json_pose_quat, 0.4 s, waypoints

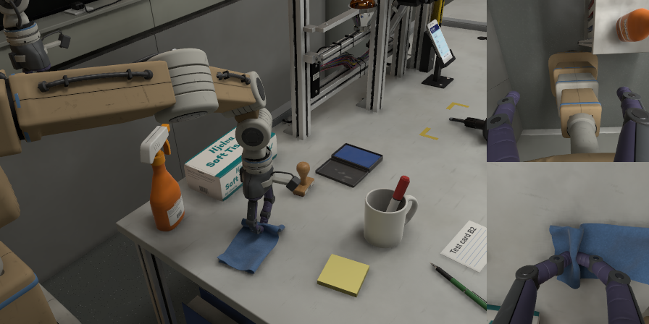R 481 -345 21, 1 0 -100, -98 -22 -1, 0, tips 0 -1 144, 0 16 145. L 281 46 275, 0 0 -100, 0 -100 0, 126, tips 0 75 146, 0 -74 147. Camera -85 -869 693, 59 59 -55, 66 -75 -9
{"right": {"position": [0.481, -0.345, 0.021], "rotation": [0.001, -0.781, 0.625, -0.003], "gripper": 0.000, "thumb": [0.000, -0.001, 0.144], "index": [0.000, 0.016, 0.145]}, "left": {"position": [0.281, 0.046, 0.275], "rotation": [0.001, -1.000, 0.000, 0.001], "gripper": 0.126, "thumb": [0.000, 0.075, 0.146], "index": [0.000, -0.074, 0.147]}}

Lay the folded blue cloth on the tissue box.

{"right": {"position": [0.454, -0.335, 0.139], "rotation": [0.024, -0.777, 0.629, -0.010], "thumb": [0.000, 0.025, 0.126], "index": [0.000, -0.024, 0.120]}, "left": {"rotation": [0.000, -1.000, 0.000, 0.001]}}
